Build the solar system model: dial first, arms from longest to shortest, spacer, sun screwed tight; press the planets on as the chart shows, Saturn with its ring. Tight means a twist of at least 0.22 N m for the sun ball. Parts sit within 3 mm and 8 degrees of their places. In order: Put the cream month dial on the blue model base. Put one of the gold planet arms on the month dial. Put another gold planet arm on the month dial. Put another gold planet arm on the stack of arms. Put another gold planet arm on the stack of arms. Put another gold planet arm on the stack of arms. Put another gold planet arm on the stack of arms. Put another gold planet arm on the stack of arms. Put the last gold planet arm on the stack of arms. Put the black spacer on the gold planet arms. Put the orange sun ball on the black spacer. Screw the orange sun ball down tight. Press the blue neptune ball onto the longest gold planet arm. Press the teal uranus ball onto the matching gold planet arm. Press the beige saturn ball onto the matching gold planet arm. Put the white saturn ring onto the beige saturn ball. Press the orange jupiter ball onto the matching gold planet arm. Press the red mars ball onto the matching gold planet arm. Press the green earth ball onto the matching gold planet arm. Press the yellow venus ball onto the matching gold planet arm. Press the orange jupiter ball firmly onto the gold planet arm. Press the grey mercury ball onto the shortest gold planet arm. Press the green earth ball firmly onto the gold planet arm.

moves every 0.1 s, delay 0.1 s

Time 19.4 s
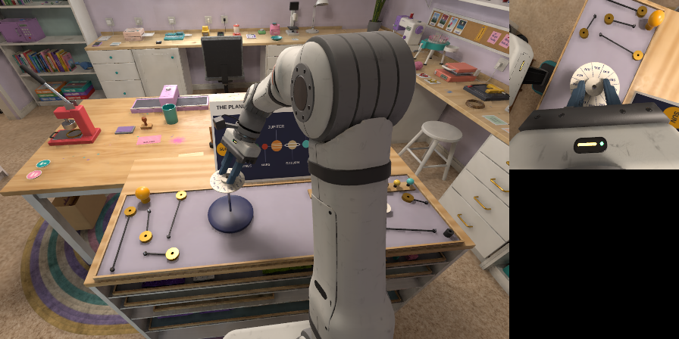C543 R477620373459587471443500582034e520525310

hold
R499501500
R499502499
R499504499
R500506499
R500507499
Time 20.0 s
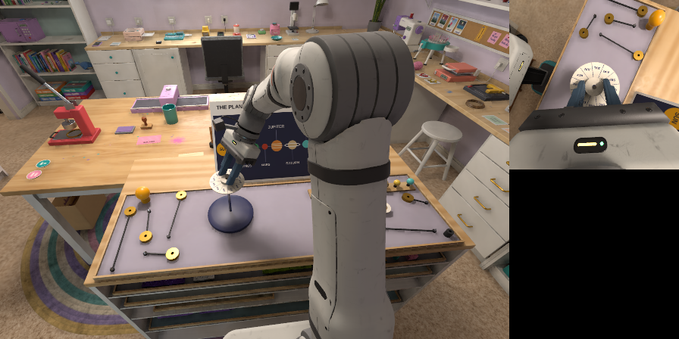C543 R477621373459587472443500582034e520526310

R499508499
R499508500
R499509499
R500508499
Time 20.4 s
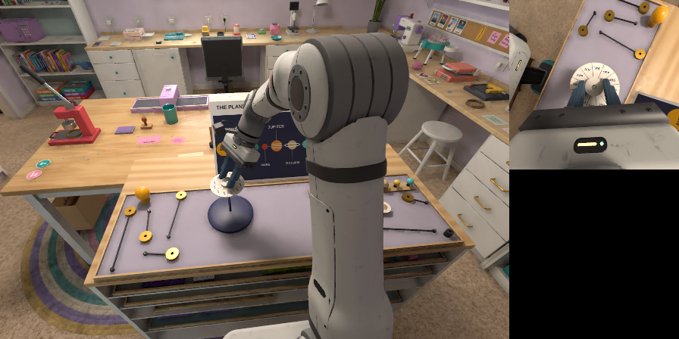C543 R476624373459587472443500582034e520526311

R500506499
R500505499
R500504499
hold
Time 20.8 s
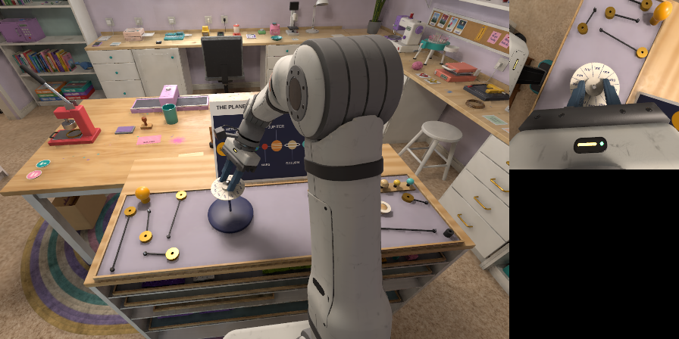C543 R477627372459587472443500582034e520527312

hold
hold
R500504499
R500508500
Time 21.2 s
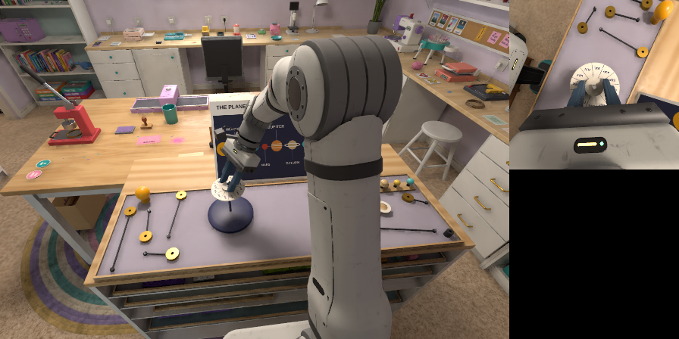C543 R477628372459587472443500582034e520527313

R500513500
R499517500
R499519500
R499520500
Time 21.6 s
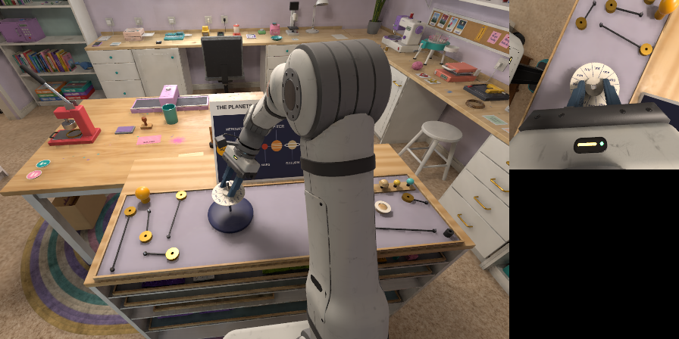C543 R477634372459587471443500582034e519529315

R499521500
R499521500
R499521500
R499520500
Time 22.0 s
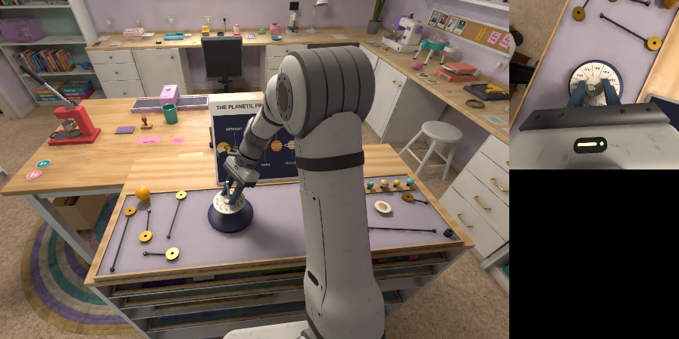C543 R476644373459587471443500582034e517532320

R499520500
R498520500
R499516500
R499511500
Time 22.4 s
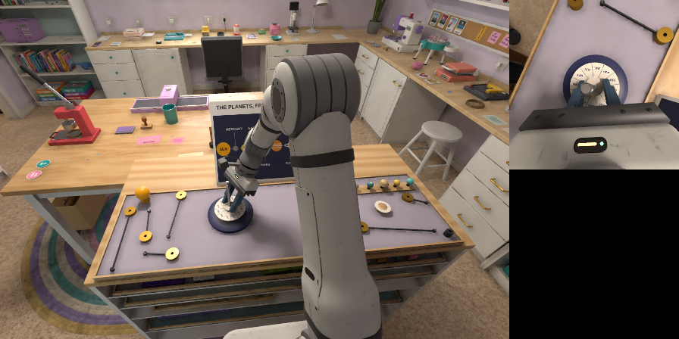C543 R476652373459587471443500582034e516535325

R499507499
R499504500
hold
hold
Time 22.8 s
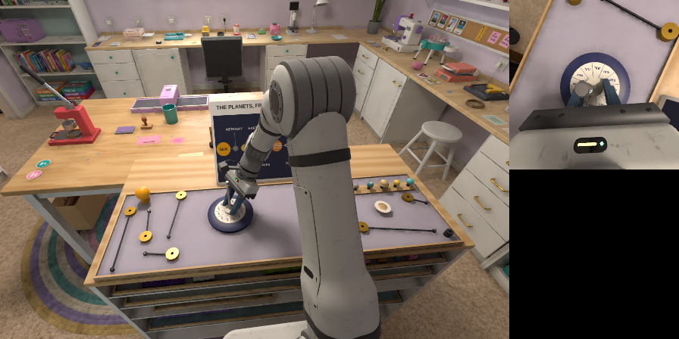C543 R476655373459587471443500582034e516536327

R499500500500500500518
hold
hold
R500500500
hold
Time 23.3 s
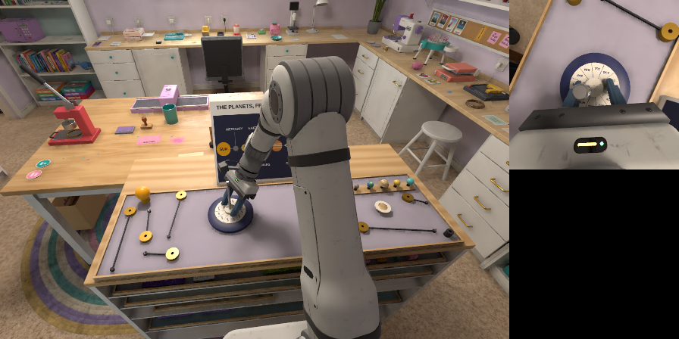C543 R476655372459587471443500582051e516537327

hold
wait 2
R503494501
R506488502500500500506
R509481504
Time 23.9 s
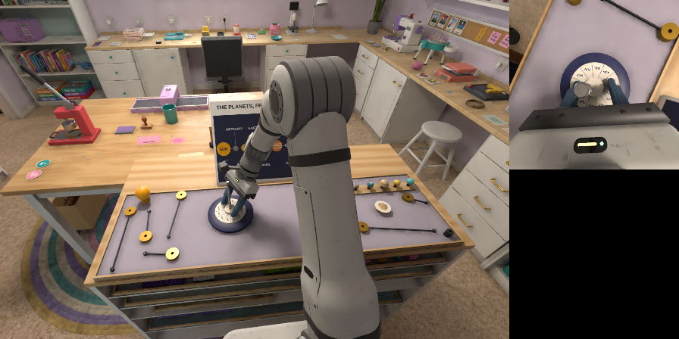C543 R477654373459587471443500582052e516536327

R512477507500500500504
R520478506500501500500
R529482502500503500500
R538488496500504500500
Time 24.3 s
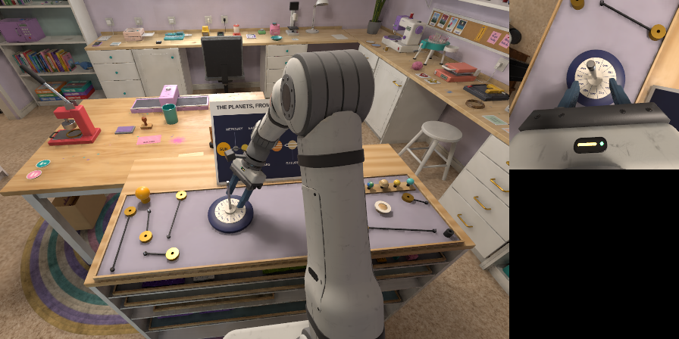C543 R483645375459587472444500583056e520533323

R544494493500505500500
R546498493500505500500
R545500495500506500500
R546501494500506500500
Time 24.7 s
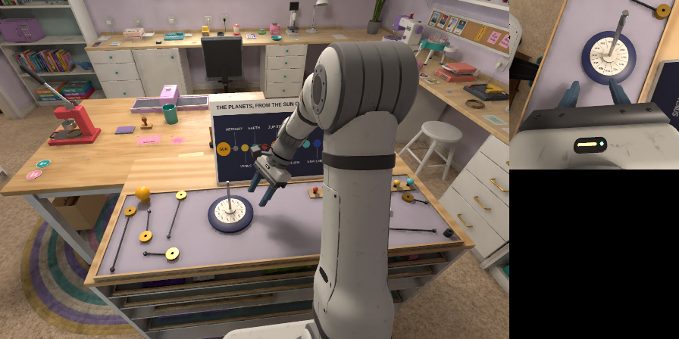C543 R501642373457587475450500587056e529529318

R547501493500506499500
R547501492500506499500
R546502492500506499500
R545502492500505500500
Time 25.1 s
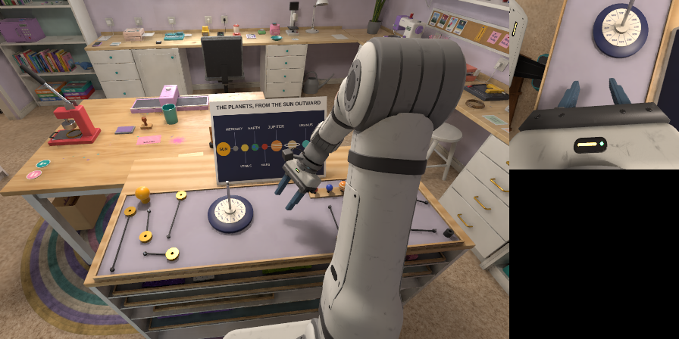C543 R521642370454587480459499591056e538528315

R546502492499505500500
R547502491499506499500
R548501491500506499500
R548500490500506499500
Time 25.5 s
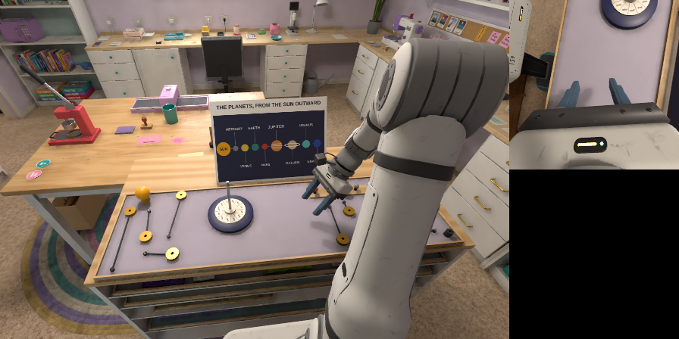C543 R542643366453586483467500594056e547528313

R548499490500506499500
R548499490500506500500
R548500491500506500500
R546503492500505499500
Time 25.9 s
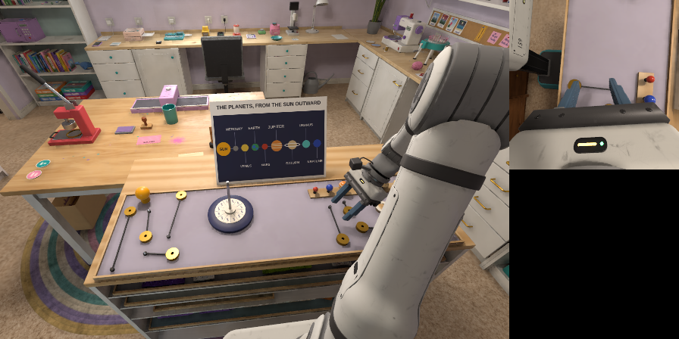C543 R563643362451586488476500597056e556529310

R541507493499504499500
R526513496500503500500
R512517499500502500500
R503514501
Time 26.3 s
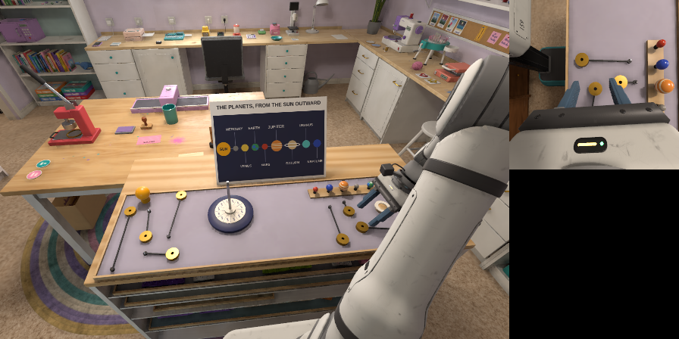C543 R580646359450586492482500598056e565532311

R501509501
R500505500
hold
hold
